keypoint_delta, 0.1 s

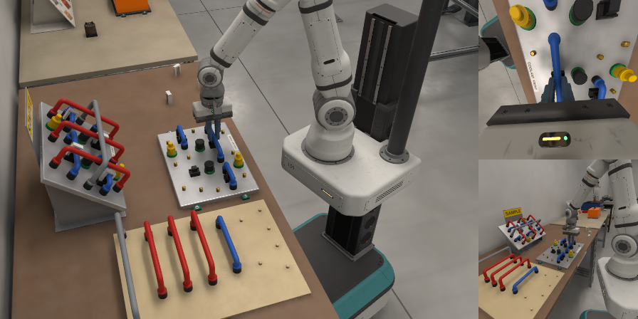R -81 928 1218, 0 100 -1, -95 0 -31, 12. Base. Camera 978, 0 64 77, 100 0 0

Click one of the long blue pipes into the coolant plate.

R500499500511500504488500496 B500500500
